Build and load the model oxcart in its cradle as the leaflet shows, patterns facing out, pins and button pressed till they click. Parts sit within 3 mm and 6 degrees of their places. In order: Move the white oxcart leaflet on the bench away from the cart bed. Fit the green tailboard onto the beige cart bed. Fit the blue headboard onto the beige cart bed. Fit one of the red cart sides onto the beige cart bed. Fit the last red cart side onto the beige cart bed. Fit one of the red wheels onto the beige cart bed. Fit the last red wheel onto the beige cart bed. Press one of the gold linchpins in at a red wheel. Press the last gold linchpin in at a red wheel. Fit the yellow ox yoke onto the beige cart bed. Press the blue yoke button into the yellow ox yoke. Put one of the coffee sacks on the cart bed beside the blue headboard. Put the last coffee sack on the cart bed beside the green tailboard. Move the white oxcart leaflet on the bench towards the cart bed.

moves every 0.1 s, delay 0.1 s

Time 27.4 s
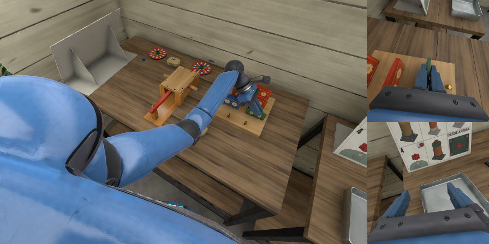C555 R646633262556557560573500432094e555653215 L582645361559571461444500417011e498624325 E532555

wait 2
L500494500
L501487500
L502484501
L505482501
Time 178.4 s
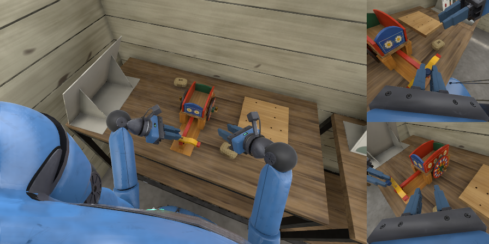C555 R535633334462557573588500547033e550653233 L492642334581558511513500401016e449654262 E521555

L505502501
L505501501500500499500
L505501501
L504502501
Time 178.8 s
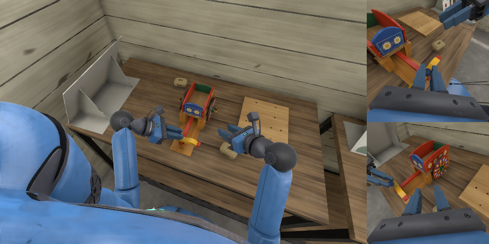C555 R535633334462557573588500547033e550653233 L495643335581557511513500401016e449654262 E521555

L504503501
L504503500
L502504500
L500505500
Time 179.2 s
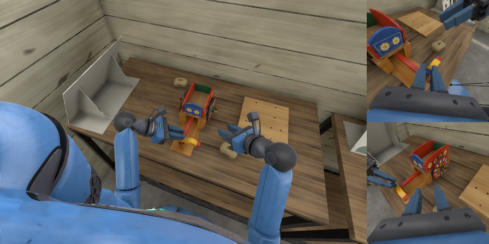C555 R535633334462557573588500547033e550653233 L497645335581557511513500401016e449654261 E521555

L500505500
L500505500
L500505500
L500506500
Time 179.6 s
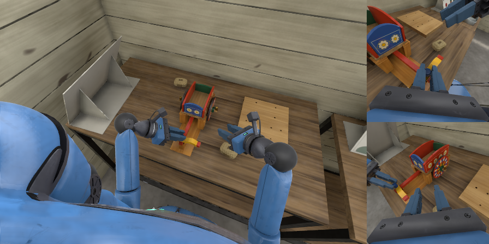C555 R535633334462557573588500547033e550653233 L497647335582557511513500401016e449654260 E521555

hold
L500500501500500500500
L500500500499500501500
hold
